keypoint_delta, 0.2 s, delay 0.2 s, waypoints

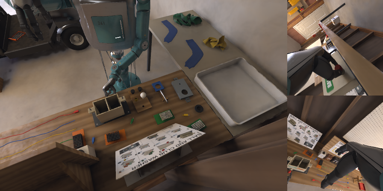R -348 275 443, 0 100 0, 10 0 -99, 96, tips 15 -12 123, 21 106 124, 4 106 125. L -225 825 475, 40 17 -90, 91 0 40, 8, tips 15 -30 124, 16 -62 125, 7 -45 63. Base. Camera 863, 0 86 51, 100 0 0

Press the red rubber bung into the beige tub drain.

R500501499501500500500500500 L504500492493500497507500503t504469486i506531485m500500500
